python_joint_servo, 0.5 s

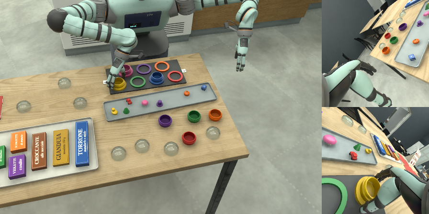R joints 131 66 -100 129 -142 120 -83, 507 -185 829, 0 0 -100, 64 -77 0, 71, tips 12 -2 105, 18 81 106, 3 81 105. L joints 113 99 -76 104 117 -73 39, 599 340 931, 0 0 -100, -96 27 0, 71, tips 13 3 105, 17 -81 106, 3 -81 105. Torso joints 75. Base. Camera 1516 -266 1822, -63 18 -76, 24 97 3
right.servo_j([2.283, 1.144, -1.745, 2.247, -2.478, 2.096, -1.447])
right.gripper.move(0.071)
right.move_thumb(0.012, -0.002, 0.105)
right.move_index(0.018, 0.081, 0.106)
right.move_middle(0.003, 0.081, 0.105)
left.servo_j([1.973, 1.731, -1.318, 1.818, 2.045, -1.272, 0.680])
left.gripper.move(0.071)
left.move_thumb(0.013, 0.003, 0.105)
left.move_index(0.017, -0.081, 0.106)
left.move_middle(0.003, -0.081, 0.105)
torso.move(0.075)
base.move(0.000, 0.000, 0.000)

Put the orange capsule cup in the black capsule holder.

right.servo_j([2.327, 1.170, -1.709, 2.240, -2.453, 2.142, -1.525])
right.move_thumb(0.013, -0.003, 0.105)
right.move_middle(0.004, 0.081, 0.105)
left.servo_j([1.978, 1.734, -1.315, 1.819, 2.049, -1.278, 0.682])
left.gripper.move(0.072)
left.move_middle(0.003, -0.082, 0.105)
torso.move(0.074)
